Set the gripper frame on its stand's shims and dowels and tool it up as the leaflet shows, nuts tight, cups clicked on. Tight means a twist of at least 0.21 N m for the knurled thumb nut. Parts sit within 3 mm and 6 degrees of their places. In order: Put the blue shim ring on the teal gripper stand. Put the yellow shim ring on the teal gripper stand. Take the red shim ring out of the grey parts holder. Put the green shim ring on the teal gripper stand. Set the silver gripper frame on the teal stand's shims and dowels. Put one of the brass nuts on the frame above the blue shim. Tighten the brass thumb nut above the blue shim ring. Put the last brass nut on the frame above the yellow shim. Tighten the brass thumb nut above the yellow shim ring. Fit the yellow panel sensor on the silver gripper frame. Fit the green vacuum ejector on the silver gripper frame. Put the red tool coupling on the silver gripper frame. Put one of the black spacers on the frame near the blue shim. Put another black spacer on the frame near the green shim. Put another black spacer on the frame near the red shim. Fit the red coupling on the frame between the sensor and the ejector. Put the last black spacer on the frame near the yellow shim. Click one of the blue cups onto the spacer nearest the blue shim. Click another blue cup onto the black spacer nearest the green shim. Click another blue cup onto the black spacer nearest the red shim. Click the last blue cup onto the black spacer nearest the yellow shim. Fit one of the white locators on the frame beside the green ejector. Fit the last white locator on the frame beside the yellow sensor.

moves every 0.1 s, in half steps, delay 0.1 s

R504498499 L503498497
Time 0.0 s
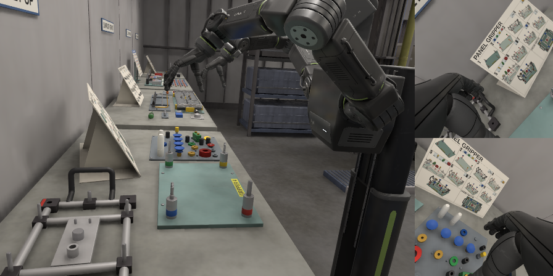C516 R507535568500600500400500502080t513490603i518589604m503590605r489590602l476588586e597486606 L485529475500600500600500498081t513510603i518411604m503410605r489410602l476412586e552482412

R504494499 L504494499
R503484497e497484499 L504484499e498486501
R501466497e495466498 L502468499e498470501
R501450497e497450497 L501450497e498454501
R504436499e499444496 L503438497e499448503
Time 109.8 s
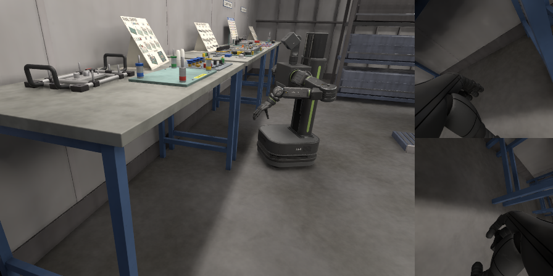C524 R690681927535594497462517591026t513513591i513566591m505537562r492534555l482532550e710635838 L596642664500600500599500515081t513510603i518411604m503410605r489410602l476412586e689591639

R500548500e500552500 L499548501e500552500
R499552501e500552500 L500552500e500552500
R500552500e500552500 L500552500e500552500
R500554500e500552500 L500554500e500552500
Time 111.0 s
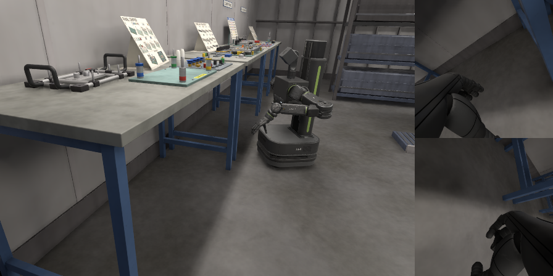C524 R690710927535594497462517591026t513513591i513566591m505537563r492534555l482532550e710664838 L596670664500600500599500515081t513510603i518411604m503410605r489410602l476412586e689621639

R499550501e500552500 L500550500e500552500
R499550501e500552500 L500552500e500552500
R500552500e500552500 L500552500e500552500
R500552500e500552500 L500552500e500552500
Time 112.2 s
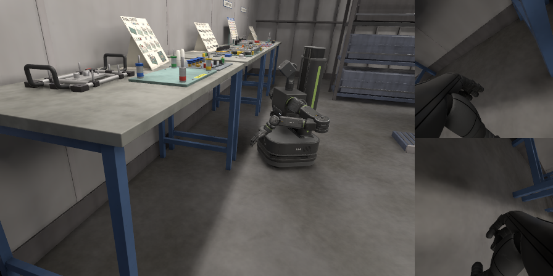C524 R690729927535594497462517591026t513513591i513566591m505537563r492534555l482532550e710684838 L596690664500600500599500515081t513510603i518411604m503410605r489410602l476412586e689641639

R487504496500498500500
R473504493499496501500
R452506486500494503500
R435506480499492504500
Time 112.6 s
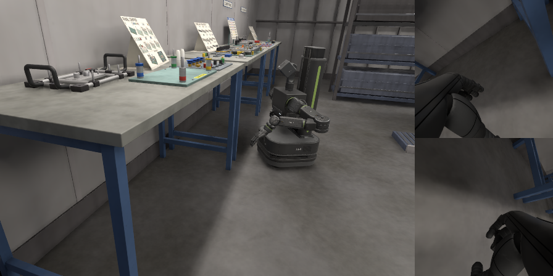C524 R686729926535594498460517590026t513513591i513566591m505537563r492534555l482532550e709685838 L596690664500600500599500515081t513510603i518411604m503410605r489410602l476412586e689641639

R412510472499490507500
R395510466499488507500
R380512462497486508500e475520506
R371510459497484508500e489500523
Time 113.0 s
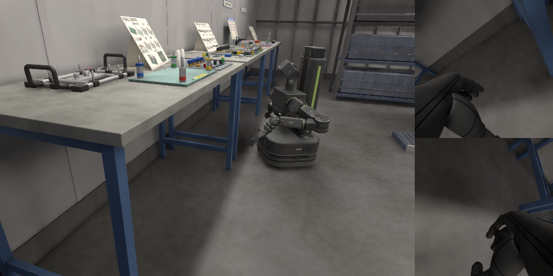C524 R672731921532595499455516588026t513513591i513566591m505537562r492534555l482532550e707688837 L596690664500600500599500515081t513510603i518411604m503410605r489410602l476412586e689641639

R367512458499484510500e494490537
R367512458497484511500e493486547
R367512458497484511500e485488555
R367512458496484510500e472496557
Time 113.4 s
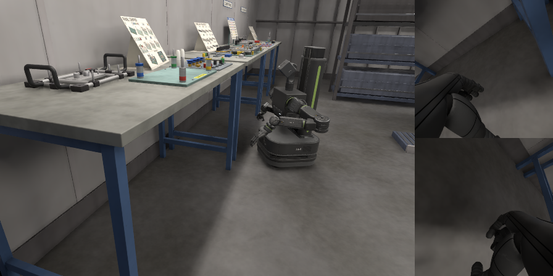C524 R646733913526597501445514582026t513513591i513566591m505537563r492534555l482532550e704687845 L596690664500600500599500515081t513510603i518411604m503410605r489410602l476412586e689641639

R365512457496484510500e455512548
R365512457497484511500
R365512460497484511500
R365512460499484510500
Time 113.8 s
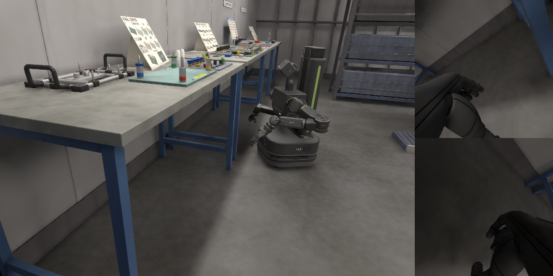C524 R625735906521598502437512577026t513513591i513566591m505537563r492534555l482532550e697689851 L596690664500600500599500515081t513510603i518411604m503410605r489410602l476412586e689641639

R365512460499484510500
R367510458499484510500
R367510458497484511500
R367510458497484511500
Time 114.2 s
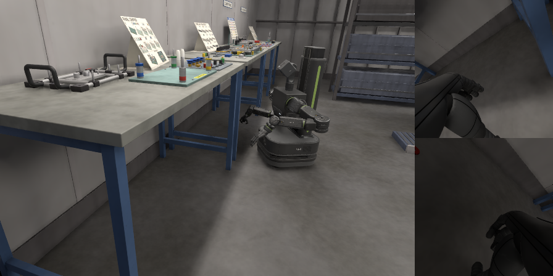C524 R599737898515599503429509570026t513513591i513566591m505537562r492534555l482532550e679697855 L596690664500600500599500515081t513510603i518411604m503410605r489410602l476412586e689641639

R367510458497484511500
R367510458499484510500
R365510460499482510500
R365510460499482510500
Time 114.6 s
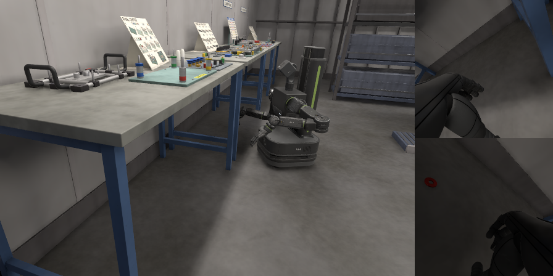C524 R578739892510599503423506564026t513513591i513566591m505537563r492534555l482532550e666699856 L596690664500600500599500515081t513510603i518411604m503410605r489410602l476412586e689641639

R367510458497484511500
R368510460497484511500
R370510458497484511500
R375512461499484510500
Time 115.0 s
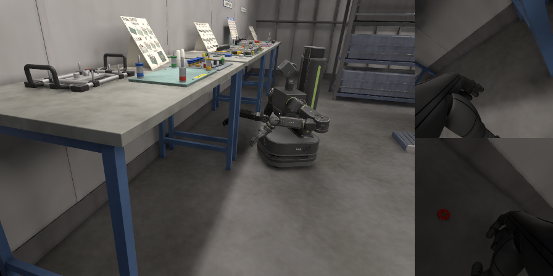C524 R552741884504600502416503554026t513513591i513566591m505537563r492534555l482532550e643700855 L596690664500600500599500515081t513510603i518411604m503410605r489410602l476412586e689641639

R391520465499486510500
R409532472497490508500
R435546480499492507500
R458556486
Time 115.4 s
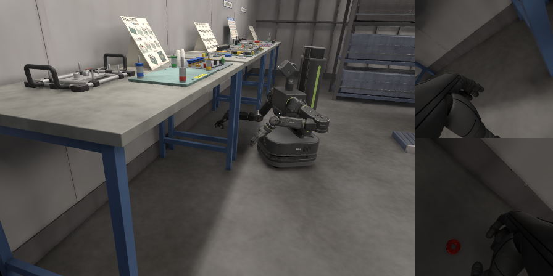C524 R536745879501600501413500549026t513513591i513566591m505537563r492534555l482532550e631698852 L596690664500600500599500515081t513510603i518411604m503410605r489410602l476412586e689641639

R477564492
R489564494500498503500
R497554497
R500540497
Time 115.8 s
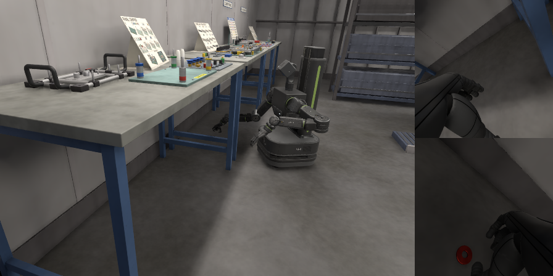C524 R531756877499600501412499547026t513513591i513566591m505537563r492534555l482532550e623696849 L596690664500600500599500515081t513510603i518411604m503410605r489410602l476412586e689641639

R501522499
R501510499
hold
hold
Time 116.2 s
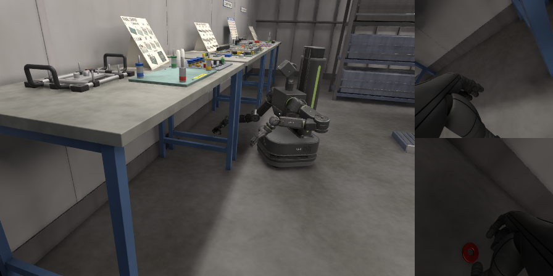C524 R531760877499600501412498547026t513513591i513566591m505537563r492534555l482532550e622696847 L596690664500600500599500515081t513510603i518411604m503410605r489410602l476412586e689641639

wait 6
R501502499 L500504500
R500514500e501516504 L500516500e499518499
R500530500e501530504 L500528500e500532500
R501536501e500538503 L501534501e500540500
R500526500e500530500 L501526501e500530500
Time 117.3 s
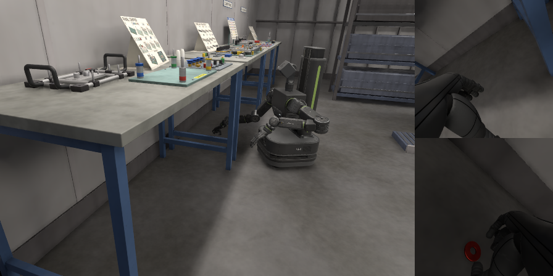C524 R531763877499600501412498547026t513513591i513566591m505537563r492534555l482532550e622700848 L596694664500600500599500515081t513510603i518411604m503410605r489410602l476412586e689645639

R500512500
hold
hold
hold
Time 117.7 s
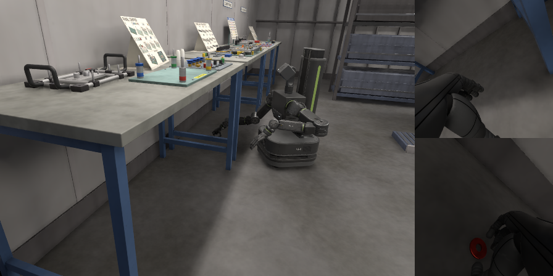C524 R531766877499600501412498547026t513513591i513566591m505537563r492534555l482532550e622702848 L596696664500600500599500515081t513510603i518411604m503410605r489410602l476412586e689647639

R496502504
R489504509
R484512513
R484518510
R490522507
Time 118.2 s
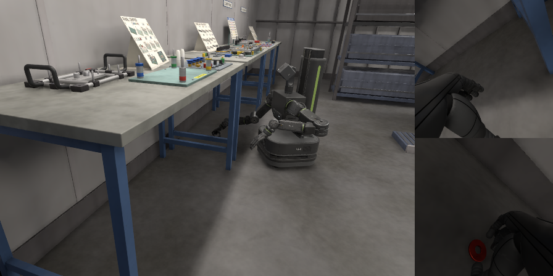C524 R529767879499600501412498547026t513513591i513566591m505537562r492534555l482532550e618700848 L596696664500600500599500515081t513510603i518411604m503410605r489410602l476412586e689647639

R497520503t500503500i500497500
R499514501t500505500i500495500
R500508500
Rt501503500i501495500
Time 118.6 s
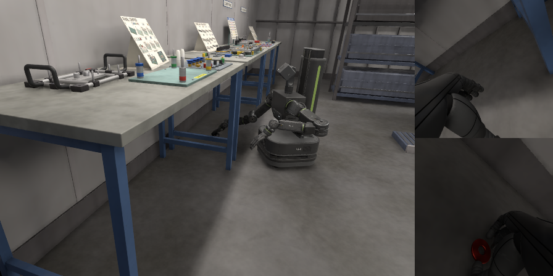C524 R529770879499600501412498547023t513515591i513564591m505537562r492534555l482532550e616698847 L596696664500600500599500515081t513510603i518411604m503410605r489410602l476412586e689647639

Ri501495500
Ri501495500
Rt501500500i499500500
R500502500t500499500i500499500m500500499r500500499
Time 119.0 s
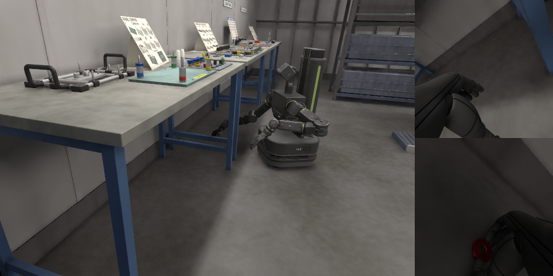C524 R529771879499600501412498547018t514517591i514559591m505537562r492534555l482532550e615698847 L596696664500600500599500515081t513510603i518411604m503410605r489410602l476412586e689647639

Rm500500498r500500498l500501499
Rt500501500i500497500
Rm500500498l500501498
R500500500
hold
R500500500
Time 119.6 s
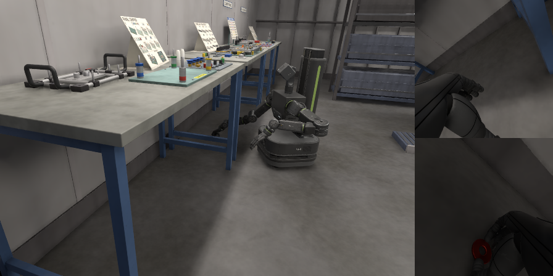C524 R528771879499600501412498547018t514517591i514558592m505537560r492534553l482534548e615698847 L596696664500600500599500515081t513510603i518411604m503410605r489410602l476412586e689647639

R501498499
R501492499
R501486499
R500478500
R499470501
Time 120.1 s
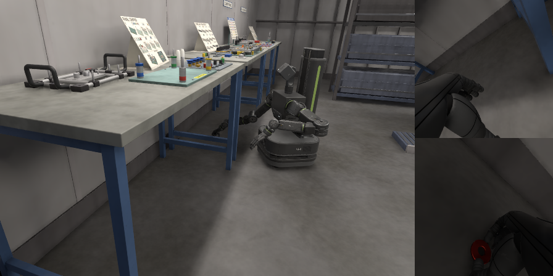C524 R529769879499600501412498547017t514517591i514558592m505537560r492534553l482534548e616699847 L596696664500600500599500515081t513510603i518411604m503410605r489410602l476412586e689647639

R500462500
R503458497500498500500
R506452491500494500500
R511452486500490500500
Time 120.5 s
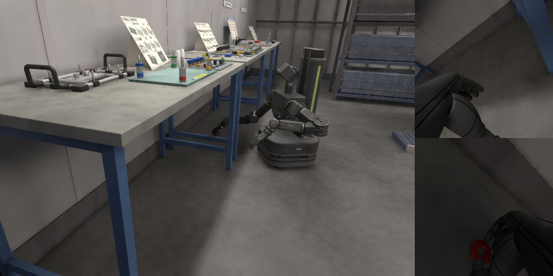C524 R529763879499600501411498546017t514517591i514558592m505537560r492534553l482534548e619700848 L596696664500600500599500515081t513510603i518411604m503410605r489410602l476412586e689647639

R515450476499486499500
R521450467497480500500
R528446457499474499500
R535442450500468500500
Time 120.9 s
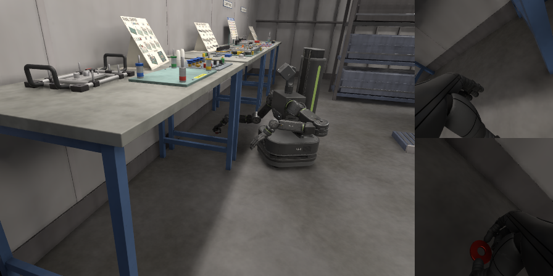C524 R532754875499600501408498538017t514517591i514558592m505537560r492534553l482534548e626702851 L596696664500600500599500515081t513510603i518411604m503410605r489410602l476412586e689647639

R541434442500464500500
R544428436499460499500
R546424433499458499500
R545422432499456499500
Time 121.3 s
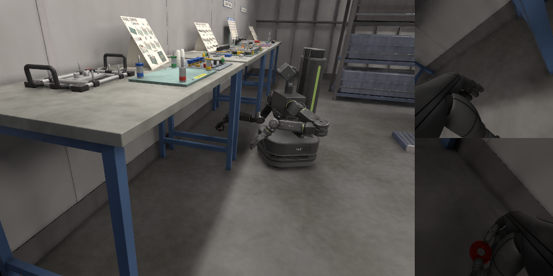C524 R539743865498600501402498518017t514517591i514558592m505537560r492534553l482534548e636704855 L596696664500600500599500515081t513510603i518411604m503410605r489410602l476412586e689647639

R546422431499456499500
R546420431497456497500
R546420433497456497500t500502499i501497499m500500499r500501499e520458562
R546420433497456497500e514432585
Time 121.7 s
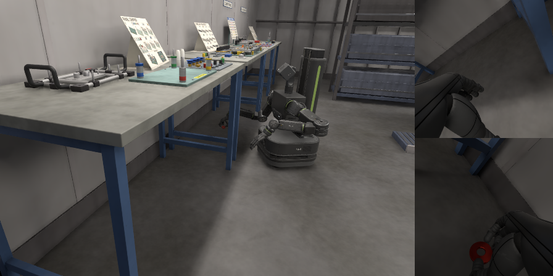C524 R547729852499600501400499492017t514517591i514558592m505537560r492534553l482534548e642702861 L596696664500600500599500515081t513510603i518411604m503410605r489410602l476412586e689647639

R546424433499456499500e507414592
R545426435497458497500e500410585
R542432440497462497500e493418569
R538438448497466497500e490434550
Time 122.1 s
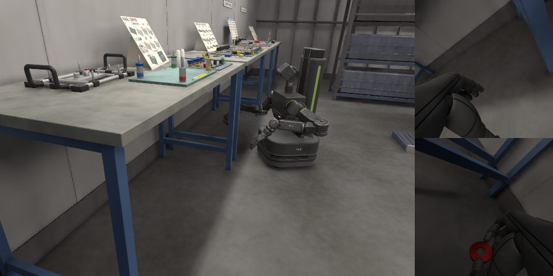C524 R556714840499600501406499465017t514518591i515558592m505537559r492535552l482534548e644686878 L596696664500600500599500515081t513510603i518411604m503410605r489410602l476412586e689647639

R532446453497470497500e489444537 L500498500
R528452460499474499500e489446531
R522460466499478499500e487456524
R518468473499482499500e490470516
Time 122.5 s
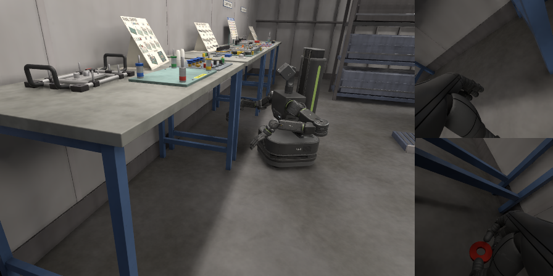C524 R561706832500600501414500450017t514518591i515558592m505537559r492535552l482534548e642676884 L596696664500600500599500515081t513510603i518411604m503410605r489410602l476412586e689647639

R513476482497488500500
R510482487497492500500
hold
hold
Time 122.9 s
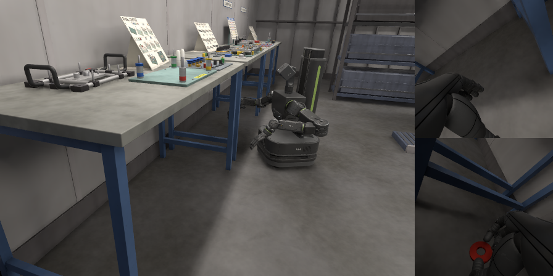C524 R563703829500600500417500445017t514518591i515558592m505537559r492535552l482534548e641674885 L596696664500600500599500515081t513510603i518411604m503410605r489410602l476412586e689647639

hold
R500498500
hold
B499500499
B494505492
B485513479
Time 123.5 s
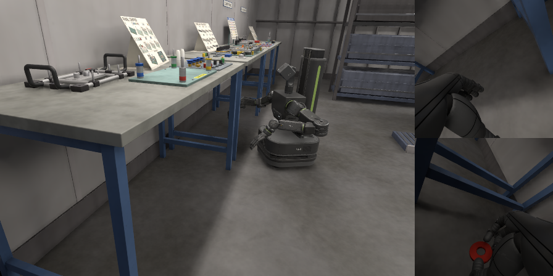C524 R563703830500600500417500445017t514518591i515558592m505537559r492535552l482534548e643674885 L596696664500600500599500514081t513510603i518411604m503410605r489410602l476412586e689647639

B475522464
B467530451
B460537441
B455541434
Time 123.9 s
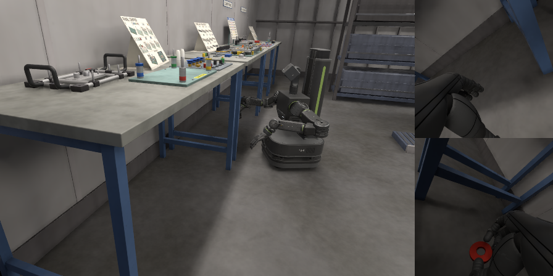C524 R580703834500600499412500453017t514518591i515558592m505537559r492535552l482534548e663674881 L596696666500600500600500505081t513510603i518411604m503410605r489410602l476412586e687647632

B453543431
B455542433
B458539438
B464533446
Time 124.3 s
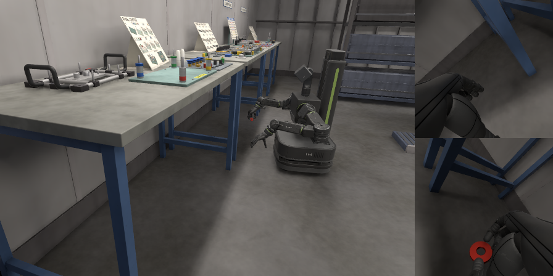C524 R620702836500600500404500473017t514518591i515558592m505537559r492535552l482534548e716674863 L599696669500600500599500483081t513510603i518411604m503410605r489410602l476412586e679647615

B471526458
B481517472
B491508487
hold
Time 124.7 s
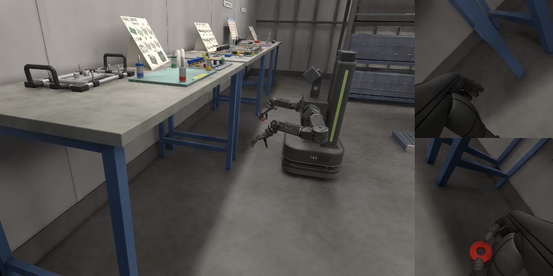C524 R639702834500600500401500484017t514518591i515558592m505537559r492535552l482534548e733674853 L601696670500600500596500473081t513510603i518411604m503410605r489410602l476412586e675647610

hold
hold
hold
hold
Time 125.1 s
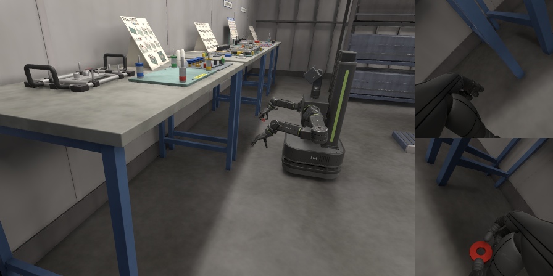C524 R639702834500600500401500484017t514518591i515558592m505537559r492535552l482534548e734674853 L601696670500600500596500472081t513510603i518411604m503410605r489410602l476412586e675647609

R500496500 L500496500
R500490500e500492500 L500490500e500492500
R500482500e500484500 L500482500e500482500
R501474499e501474499 L501474499e500472500
R501468499e501466499 L501466499e500466500
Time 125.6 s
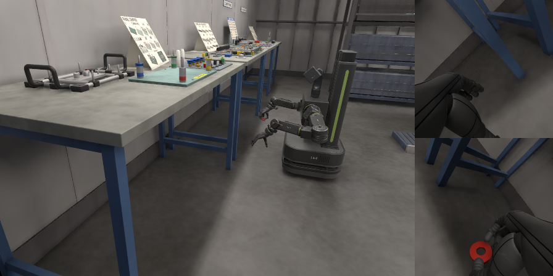C524 R639700834500600500401500484017t514518591i515558592m505537559r492535552l482534548e734672853 L601694670500600500596500472081t513510603i518411604m503410605r489410602l476412586e675645609

R500460500e500460500 L500458500e500460500
R500452500e500454500 L501452501e500454500
R501444501e499448501 L501444501e500448500
R501436501e500444503 L500438500e500448500
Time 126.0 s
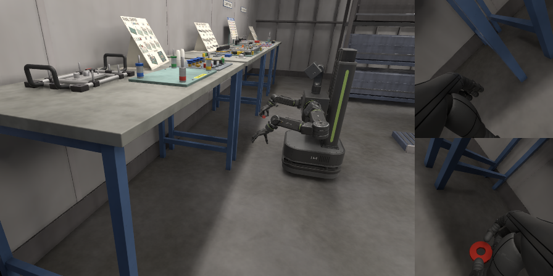C524 R639692834500600500401500484017t514518591i515558592m505537559r492535552l482534548e733664853 L601686670500600500596500472081t513510603i518411604m503410605r489410602l476412586e675637609

R500436500e499444504 L500436500e500448500
R500442500e499446501 L500442500e500450500
R501446499e500446500 L501444499e500448500
R501448499e501448499 L501448499e500446500
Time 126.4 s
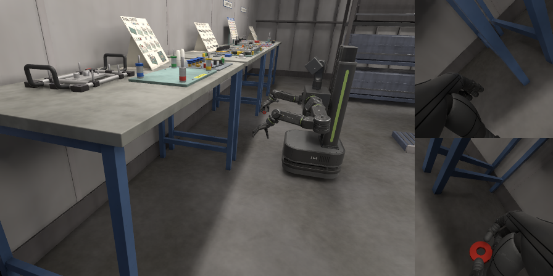C524 R639683834500600500401500484017t514518591i515558592m505537559r492535552l482534548e733657853 L601676670500600500596500472081t513510603i518411604m503410605r489410602l476412586e675630609

R501446499e500448500 L501448499e500444500
R500446500e500448500 L500448500e500448500
R500446500e500446500 L500446500e500448500
R500444500e500446500 L501444501e500446500
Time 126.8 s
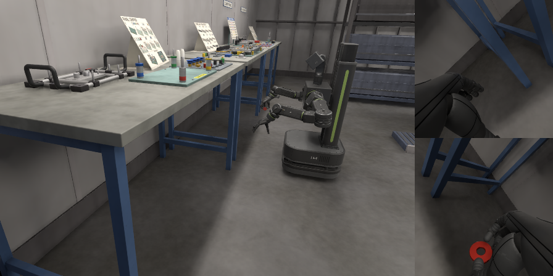C524 R639672834500600500401500484017t514518591i515558592m505537559r492535552l482534548e733645853 L600666670500600500596500472081t513510603i518411604m503410605r489410602l476412586e675619609

R500444500e500446500 L501444501e500444500
R501442501e500444500 L503442500e500444500
R501446501e500444500 L501444499e500444500
R503444500e500446500 L501444499e500444500
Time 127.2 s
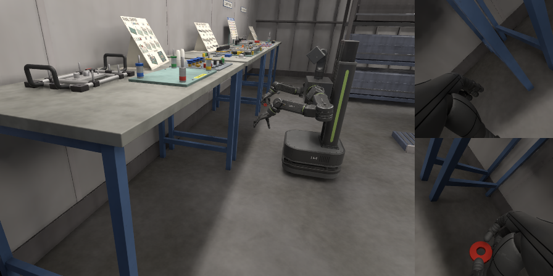C524 R639663834500600500401500484017t514518591i515558592m505537559r492535552l482534548e733635853 L601656670500600500596500472081t513510603i518411604m503410605r489410602l476412586e675609609

R501448499e500448500 L500446500e500446500
R501448499e500448500 L500448500e499448501
R500446500e500446500 L500446500e500448500
R500446500e500446500 L500446500e500446500
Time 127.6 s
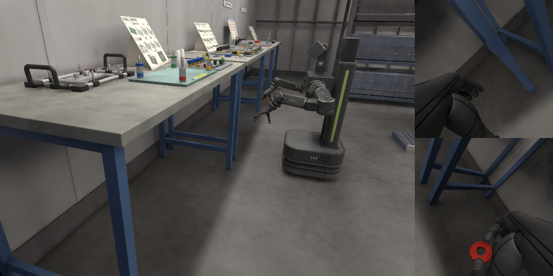C524 R639655834500600500401500484017t514518591i515558592m505537559r492535552l482534548e733629853 L601648670500600500596500472081t513510603i518411604m503410605r489410602l476412586e675602609

R500444500e500446500 L500444500e500444500
R501446499e500446500 L501446499e500444500
R503444500e500446500 L503444500e500446500
R503446500e500448500 L503446500e500448500
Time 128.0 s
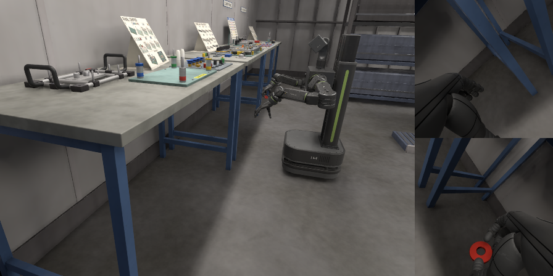C524 R639645834500600500401500484017t514518591i515558592m505537559r492535552l482534548e733619853 L600639670500600500596500472081t513510603i518411604m503410605r489410602l476412586e675593609

R501448501e500450500 L501448501e500450500
R500448500e499450501 L500448500e500450500
R500448500e499450501 L500450500e500450500
R501450499e500452500 L501450499e500450500
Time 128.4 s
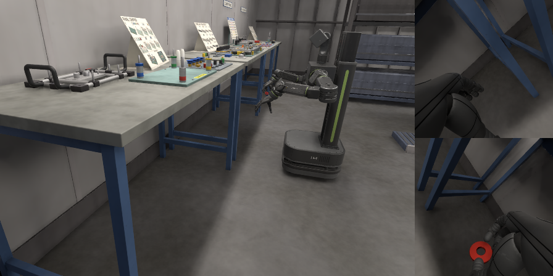C524 R639636834500600500401500484017t514518591i515558592m505537559r492535552l482534548e733610853 L601630670500600500596500472081t513510603i518411604m503410605r489410602l476412586e675584609

R501452499e501452499 L501454499e500452500
R501450499e500450500 L501448499e500450500
R500450500e500450500 L500450500e500450500
R501448501e500448500 L501446501e500448500
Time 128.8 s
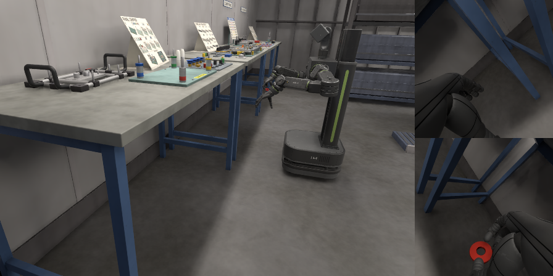C524 R639628834500600500401500484017t514518591i515558592m505537559r492535552l482534548e733602853 L600621670500600500596500472081t513510603i518411604m503410605r489410602l476412586e675575609

R501446501e500448500 L501446501e500448500
R503446500e500448500 L503446500e500446500
R501448499e500450500 L501448499e500448500
R501448499e500450500 L501448499e500448500
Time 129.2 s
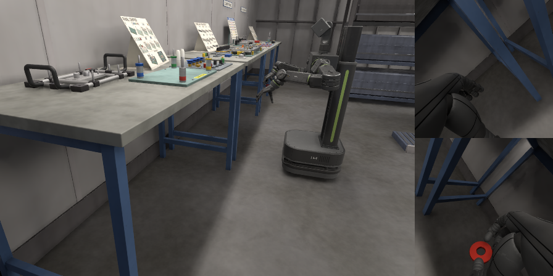C524 R639619834500600500401500484017t514518591i515558592m505537559r492535552l482534548e733592853 L601612670500600500596500472081t513510603i518411604m503410605r489410602l476412586e675566609

R500450500e500450500 L500450500e499450501
R500448500e500448500 L500450500e499450501
R500450500e501448499 L500450500e499448501
R503454500e503450497 L501454499e500444500
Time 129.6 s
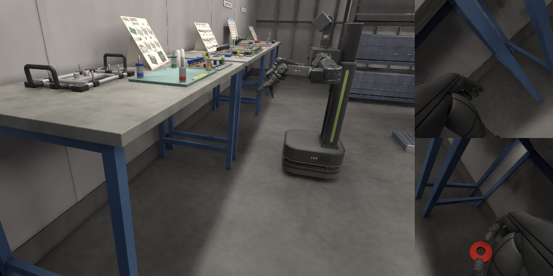C524 R639610834500600500401500484017t514518591i515558592m505537559r492535552l482534548e733584853 L600604670500600500596500472081t513510603i518411604m503410605r489410602l476412586e675557609

R503462500e503456497 L503462500e500450500
R503470500e501468499 L503470500e500462500
R500478500e500478500 L501476501e500476500
R500486500 Le500490500
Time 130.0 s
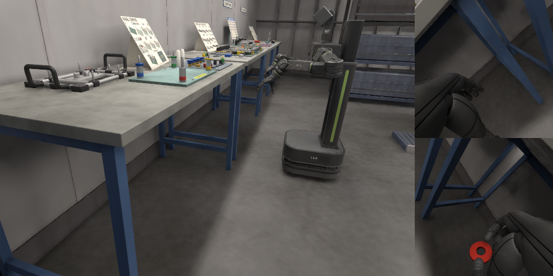C524 R639604834500600500401500484017t514518591i515558592m505537559r492535552l482534548e734576853 L601597670500600500596500472081t513510603i518411604m503410605r489410602l476412586e675549609

hold
hold
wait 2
R503494500 L501494499
R503488500e500490500 L501488499e500486500
